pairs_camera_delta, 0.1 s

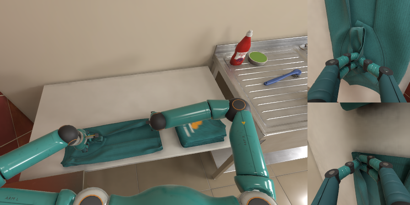R -2 99 944, -9 10 99, 14 99 -9, 0, tips 0 -7 144, 12 8 145, -12 8 145. L -325 193 866, -5 32 95, 15 94 -31, 0, tips 0 6 143, 12 -7 145, -12 -8 146. Base. Camera 842, 0 -60 -80

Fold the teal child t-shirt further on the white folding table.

R: position x=+1 y=+5 z=-2 rotation rx=-5.5 ry=+0.8 rz=-0.7 thumb thumb_x=+0 thumb_y=+7 thumb_z=-3 index index_x=+0 index_y=-4 index_z=-2 middle middle_x=+0 middle_y=-5 middle_z=-2 | L: position x=+1 y=+3 z=-2 rotation rx=-2.8 ry=+0.4 rz=-0.4 thumb thumb_x=+0 thumb_y=-5 thumb_z=-2 index index_x=+0 index_y=+5 index_z=-2 middle middle_x=+0 middle_y=+6 middle_z=-3
